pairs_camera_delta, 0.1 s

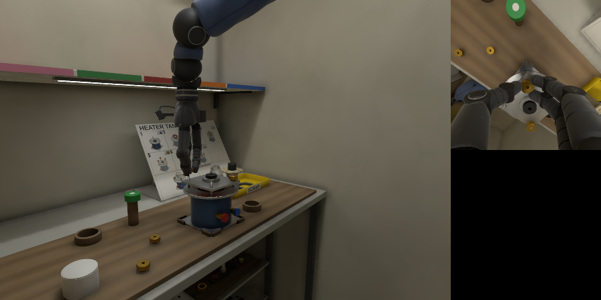R -101 45 730, 0 99 17, 9 -17 98, 12, tips 0 -18 176, 15 17 178, -15 16 178. Base. Camera 344, 1 -99 -17

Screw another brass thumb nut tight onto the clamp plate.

position x=+0 y=+1 z=+1 rotation rx=+0.0 ry=+0.0 rz=-0.1 grip=-12 thumb thumb_x=+0 thumb_y=+18 thumb_z=-8 index index_x=+0 index_y=-15 index_z=-6 middle middle_x=+0 middle_y=-13 middle_z=-5 | base forward=+0 left=+0 turn_left=+0.0
